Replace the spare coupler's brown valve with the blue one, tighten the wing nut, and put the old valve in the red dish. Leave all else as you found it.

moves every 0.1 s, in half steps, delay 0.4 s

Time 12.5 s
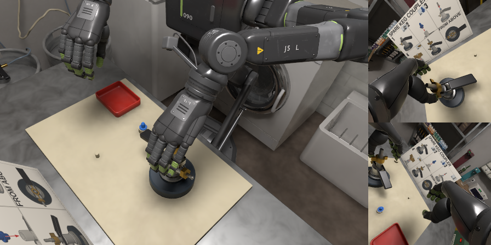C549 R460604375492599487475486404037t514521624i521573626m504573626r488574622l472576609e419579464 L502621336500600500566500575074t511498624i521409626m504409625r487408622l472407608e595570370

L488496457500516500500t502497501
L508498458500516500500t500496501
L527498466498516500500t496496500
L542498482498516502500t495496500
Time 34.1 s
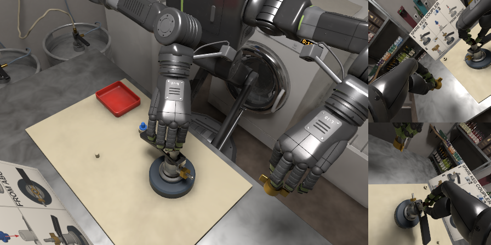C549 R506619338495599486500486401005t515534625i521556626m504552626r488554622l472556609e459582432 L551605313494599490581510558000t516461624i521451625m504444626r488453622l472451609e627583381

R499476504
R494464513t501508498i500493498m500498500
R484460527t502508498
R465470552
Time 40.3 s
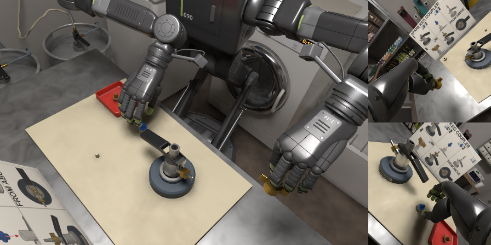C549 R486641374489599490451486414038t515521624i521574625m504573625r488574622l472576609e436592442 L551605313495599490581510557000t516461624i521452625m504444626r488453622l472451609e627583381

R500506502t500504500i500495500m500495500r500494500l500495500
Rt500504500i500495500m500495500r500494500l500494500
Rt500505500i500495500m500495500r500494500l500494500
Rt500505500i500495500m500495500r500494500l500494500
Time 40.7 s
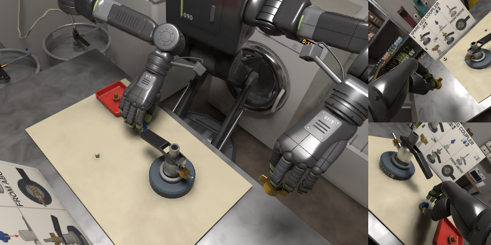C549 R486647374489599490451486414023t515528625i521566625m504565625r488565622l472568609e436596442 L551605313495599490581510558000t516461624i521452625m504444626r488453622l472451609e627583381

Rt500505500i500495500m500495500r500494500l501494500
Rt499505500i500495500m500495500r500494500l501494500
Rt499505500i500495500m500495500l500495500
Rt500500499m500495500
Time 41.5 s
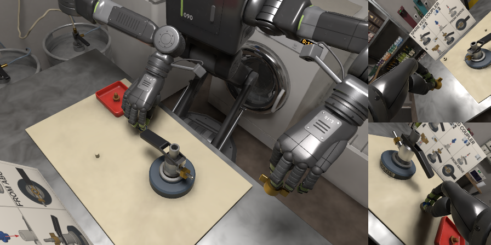C549 R486648373489599490451486414004t515536625i521556626m504555626r487551622l472555609e436596442 L551605313494599490581510558000t516461624i521452625m504444626r488453622l472451609e627583381

R498460502t500508498i499495499m500497499
R500442498
R502418498i499494498
R505400495t500508498
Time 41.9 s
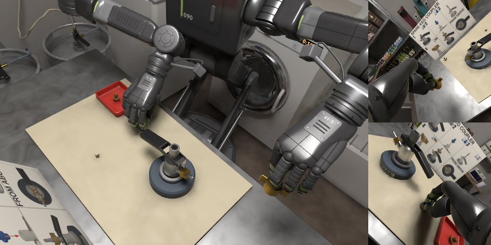C549 R486647374489599490451486414002t516538624i521556625m504555625r487551622l472552609e436595442 L551605313495599490581510558000t516461624i521452625m504444626r488453622l472451609e627583381

R510398486500496502500
R518406471500488500500t500509497
R535426446500478500500i500494498
R548450426498470500500
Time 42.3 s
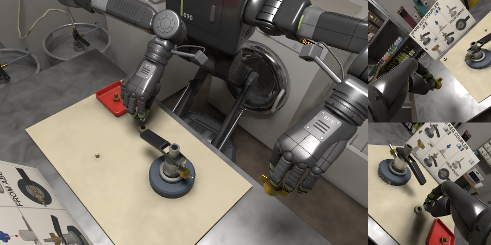C549 R486632373489599490451486414002t516538624i521556626m504554625r487550622l472552609e437586443 L551605313495599490581510557000t516461624i521452625m504444626r488453622l472451609e627583381

R554472413498464500500t500510497e560484471
R551486408498460500500t500510496i499493497m500496498e562496469
R548498414498460500500e558514469
R542506427498464498500
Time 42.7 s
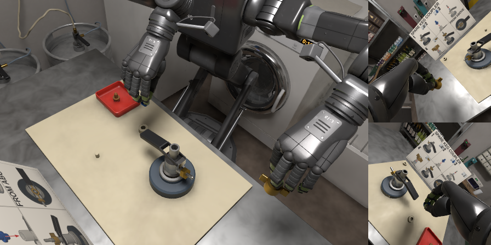C549 R490616366490599490459486410001t516539624i521556625m504555625r487550622l472552609e442579441 L551605313495599490581510558000t516461624i521452625m504444626r488453622l472451609e627583381

R531514449498472498500
R516516471498480498500
R506512489
hold
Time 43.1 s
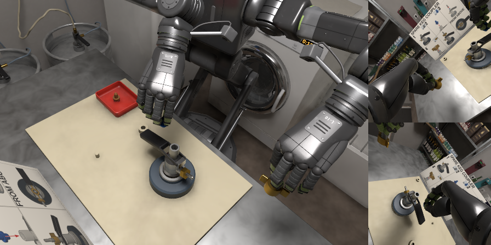C549 R502612346492599488485487402001t516539624i521555625m504554625r487550622l472552609e455578435 L551605313494599490581510558000t516461624i521452625m504444626r488453622l472451609e627583381

R501500504498500500500
R499498504498500500500
hold
hold
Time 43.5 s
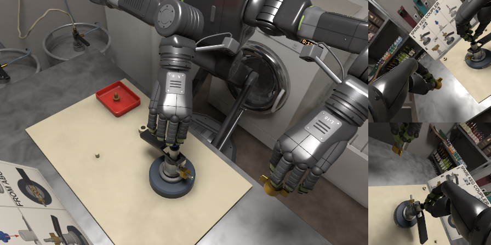C549 R506615338495599487500487401001t516539624i521555625m504554625r487550622l472552609e460583431 L551605313495599490581510558000t516461624i521452625m504444626r488453622l472451609e627583381

R501500504
R503502506
R503504506
R499506504
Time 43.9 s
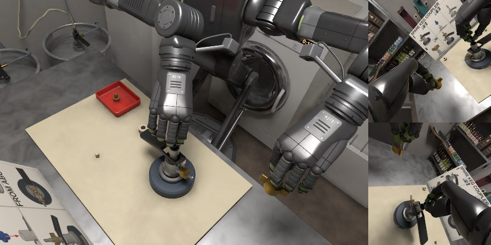C549 R506615338495599486500486401001t516539624i521555625m504554625r487550622l472552609e460583432 L551605313494599490581510557000t516461624i521452625m504444626r488453622l472451609e627583381

R499508504
R499506504
R499506504
R499506504
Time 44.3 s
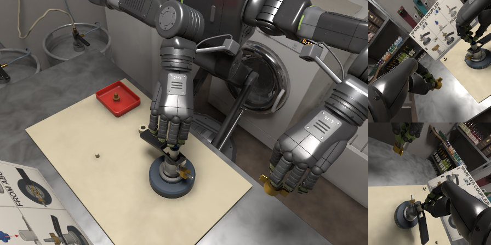C549 R507616338495599486500486401001t516539624i521555625m504554625r487550622l472552609e460583431 L551605313494599490581510558000t516461624i521452625m504444626r488453622l472451609e627583381

hold
hold
hold
R498500502t500505499i500497499m500498499
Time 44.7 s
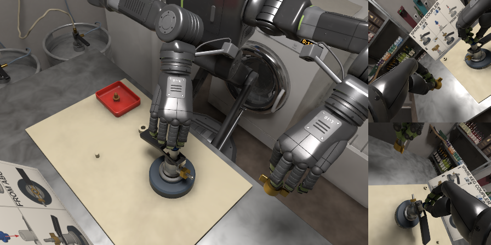C549 R507618338495599486500486401001t516539624i521555625m504554625r487550622l472552609e459584431 L551605313495599490581510558000t516461624i521452625m504444626r488453622l472451609e627583381

Rt499500500i500499500m500499500
R501500504t500499500i500501500m500501500r500501500l500501500
Rt500499500i500502500m500502500r500502500l500502500
Rt500498500i500502500m500503500r500503500l500503500
Rt500497500i500503500m500503500r500504500l500504500
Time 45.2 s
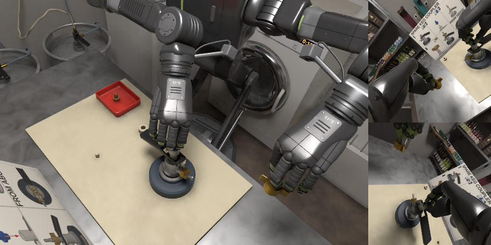C549 R506619338495599486500486401002t515538624i521555625m503554625r487550622l472552609e459584431 L551605313495599490581510557000t516461624i521452625m504444626r488453622l472451609e627583381

Rt500491500i500509500m500509500r500512500l500511500
R499494504t500486500i500514500m501512500r500517500l499515500
R501478504t500483500i500517500m501518500r500519500l499520500
R499460506t500482500i500517500m501514500r500518500l500517500e510472503
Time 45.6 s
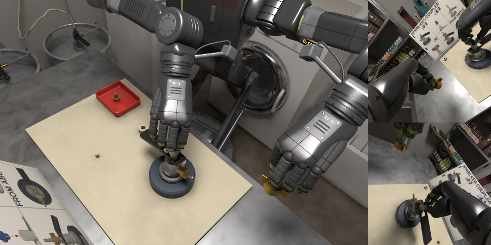C549 R507619338495599486500486401006t515536624i521558625m503557625r487552622l472554609e459584431 L551605313495599490581510558000t516461624i521452625m504444626r488453622l472451609e627583381

R482452517t500482500i500517500m500516500r500520500l499521499e492458515
R460454532t500481500i500517500m500518500r500516501l500519498
R440468547500502500500t500481500i500518500m500520500r500517500l501517495
R430484559500504500500t500482499i500514500m500520500r500518499l501514494 L495494505
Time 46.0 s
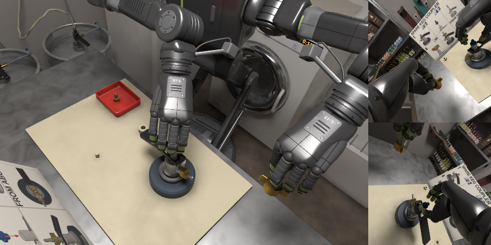C549 R507617338495599486500486401038t515521624i521574625m504573625r487571622l471573610e459584431 L551605313495599490581510558000t516461624i521452625m504444626r488453622l472451609e627583381

R423490566500508500500t500488498i500509499m500514500r500513499 L480496513
R421488566502510500500i500506499r500509499l500506497 L463496526
R417486569502514500500r500505500 L441494541
R417486567502514500500e435504554 L422494550
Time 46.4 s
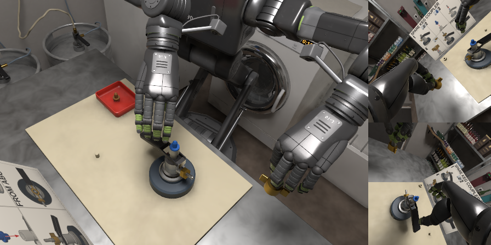C549 R498609346495599485499485401085t515497625i521597626m504595626r487594623l472596606e452576437 L551605313494599490581510557000t516461624i521452625m504444626r488453622l472451609e627583381

R418486564500514500500r500501500e441508553 L411496555
R420488560500516500500 L409500556e463476483
R429488553502516500500 L407500556e457474482
R444490543502514500500 L411500555e451470483
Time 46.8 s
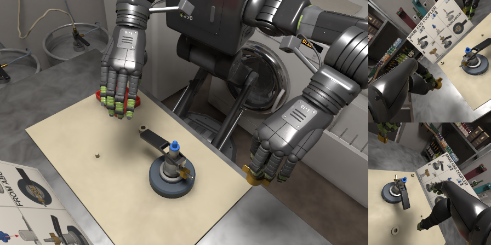C549 R480607360494599486491485402096t515488623i521605624m504606626r487607622l472604602e435574449 L541605319495599490581510557000t516461624i521452625m504444626r488453622l472451609e625581380

R460490532500510500500 L415498553
R475494524500508502500 L425498543
R488496514502506502500 L446498532
R497498507 L467500521
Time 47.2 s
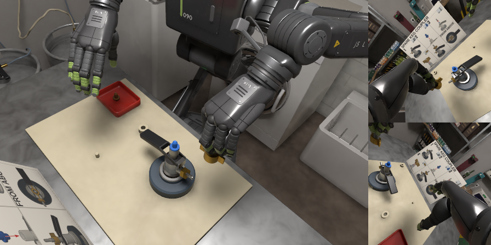C549 R464605371493599487480485403096t515488623i521606624m504606626r487607622l472604602e423575461 L522605330495599490581510558000t516461624i521452625m504444626r488453622l472451609e617575377

R501498504500500500500 L486500512
hold
R500498502
R500498502
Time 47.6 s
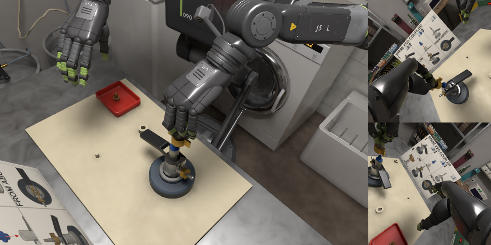C549 R459604375491599488475486404096t515488623i521606624m504606626r487607622l472604602e420574466 L507606339495599490581510558000t516461624i521452625m504444626r488453622l472451609e606568375

hold
hold
hold
hold
hold
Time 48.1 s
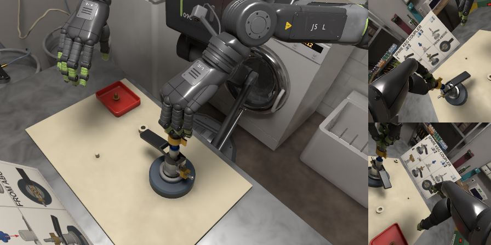C549 R459604375491599487475486404096t515488623i521606624m504606626r487607622l472604602e420574466 L507606339495599490581510557000t516461624i521452625m504444626r488453622l472451609e605567375

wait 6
L501498504
L499504506
L499508506
L501508504
L502508502
L502508502
L500508502
L499506504
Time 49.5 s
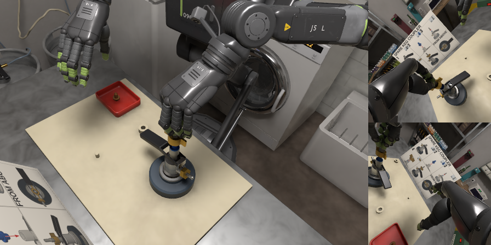C549 R459604375491599487475486404096t515488623i521606624m504606626r487607622l472604602e420574466 L507607339494599490581510558000t516461624i521452625m504444626r488453622l472451609e606568375

L499506504
L501506504
L501508504
L501508504
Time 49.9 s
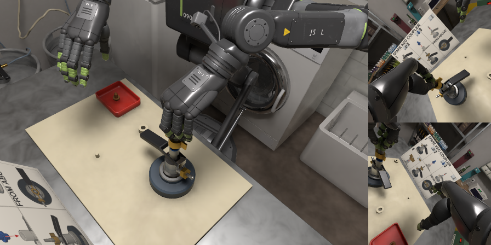C549 R459604375491599487475486404096t515488623i521606624m504606626r487607622l472604602e420574466 L507610339494599490581510557000t516461624i521452625m504444626r488453622l472451609e606569374

L501506504
L501506504
L500508502
L500508502
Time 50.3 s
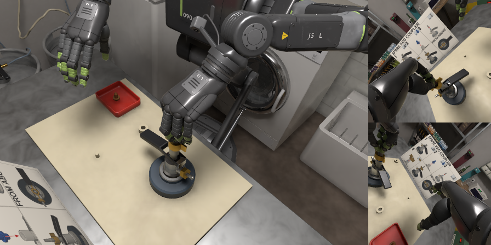C549 R459604375491599487475486404096t515488623i521606624m504606626r487607622l472604602e420574466 L507612339495599490581510558000t516461624i521452625m504444626r488453622l472451609e606569374

L501506504t501490497i499505498m500505499
Li499506497
Lm500506498
Lt500490496m501508496
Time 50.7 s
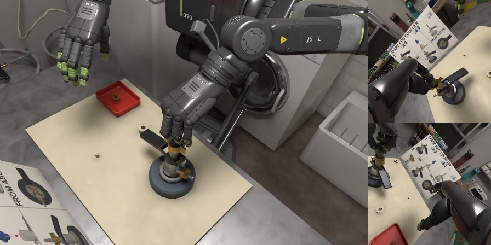C549 R459604375491599487475486404096t515488623i521606624m504606626r487607622l472604602e420574466 L507614339494599490581510557000t516459624i522451625m504446625r488453622l472451609e607570374

hold
hold
Lt498490497
hold
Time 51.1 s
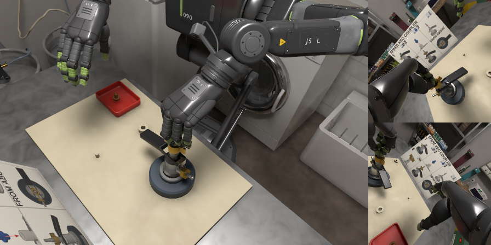C549 R459604375491599487475486404096t515488623i521606624m504606626r487607622l472604602e420574466 L507615340494599490581510557000t516459624i522451625m503444627r488453622l472451609e607570374

hold
hold
hold
hold
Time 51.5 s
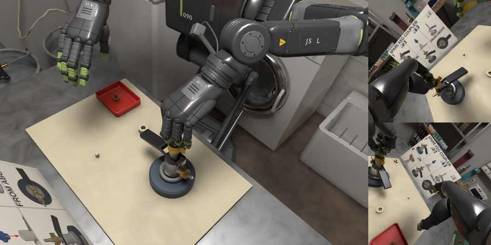C549 R459604375491599487475486404096t515488623i521606624m504606626r487607622l472604602e420574466 L507615340494599490581510557000t517459624i522451625m504444627r488453622l472451609e607570374

hold
hold
hold
hold
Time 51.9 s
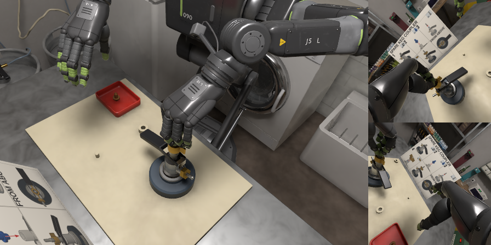C549 R459604375491599487475486404096t515488623i521606624m504606626r487607622l472604602e420574466 L507615340494599490581510558000t516459624i522451625m504443627r488453622l472451609e607570374

L500500502t499494498i499503499m500506497
Lt500499500i500501500m500501500
Lt500501500i500499500m500499500r500499500l500499500
Lt500502500i500498500m501498500r500498500l500498500
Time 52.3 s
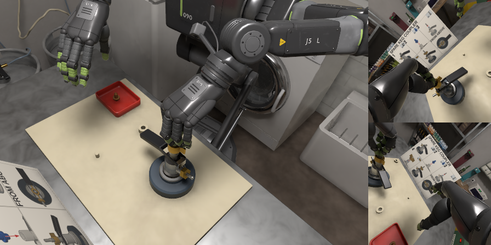C549 R459604375491599487475486404096t515488623i521606624m504606626r487607622l472604602e420574466 L507615340494599490581510558000t516459624i522451625m504443627r488453622l472451609e607570374

Lt500502500i500497500r500497500l500497500
Lt500503500i500497500m500498500r500497500l500497500
Lt499508500i501488501m500494499r500493500l500489500
L498498498502500500500t499512500i500484501m500487499r500484500l500483500
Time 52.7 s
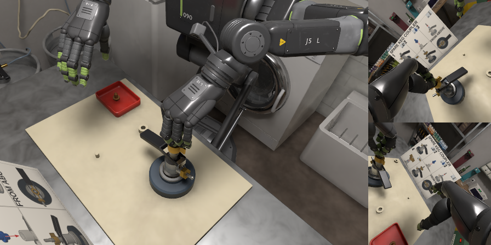C549 R459604375491599487475485404096t515488623i521606624m504606626r487607622l472604602e420574466 L507615340494599490581510557000t517461625i522451625m503442628r488453622l473451609e607570374

L484492486511500492500t499516500i499474500m500487498r500478501l499481500
L472484476520500487500t499517500i499480500m500488499r500479500l500484501
L476488485515500492500t500518500i499483500m500486499r500481500l500481500
L490494497t500518500i500486500m500484500r500481499l500484500
